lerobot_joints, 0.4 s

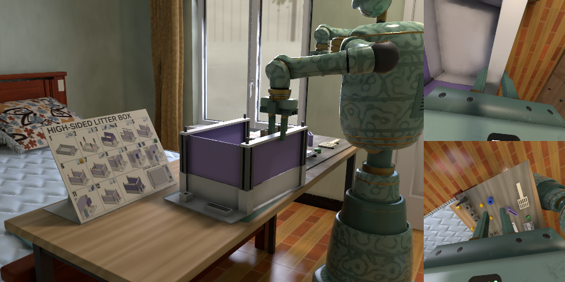R joints 112 46 -97 98 -116 114 -75, 481 -234 1134, 0 0 -100, -100 0 0, 24. L joints 97 146 -100 115 115 -99 -81, 42 610 993, 1 0 -100, -99 -16 -1, 29. Torso joints 376. Base. Camera -746 1544 1265, 75 -62 -23, -64 -77 0
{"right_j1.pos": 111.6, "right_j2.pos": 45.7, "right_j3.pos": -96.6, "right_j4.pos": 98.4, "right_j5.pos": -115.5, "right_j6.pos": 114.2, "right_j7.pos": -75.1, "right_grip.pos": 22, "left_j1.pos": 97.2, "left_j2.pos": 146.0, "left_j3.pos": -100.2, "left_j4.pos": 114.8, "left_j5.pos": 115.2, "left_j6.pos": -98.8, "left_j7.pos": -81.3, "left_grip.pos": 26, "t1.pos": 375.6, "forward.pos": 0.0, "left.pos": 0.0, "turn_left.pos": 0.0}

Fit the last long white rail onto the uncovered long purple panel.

{"right_j1.pos": 111.6, "right_j2.pos": 45.7, "right_j3.pos": -96.6, "right_j4.pos": 98.4, "right_j5.pos": -115.5, "right_j6.pos": 114.2, "right_j7.pos": -75.1, "right_grip.pos": 22, "left_j1.pos": 97.2, "left_j2.pos": 146.0, "left_j3.pos": -100.2, "left_j4.pos": 114.8, "left_j5.pos": 115.1, "left_j6.pos": -98.7, "left_j7.pos": -81.2, "left_grip.pos": 42, "t1.pos": 375.6, "forward.pos": 0.0, "left.pos": 0.1, "turn_left.pos": 0.0}
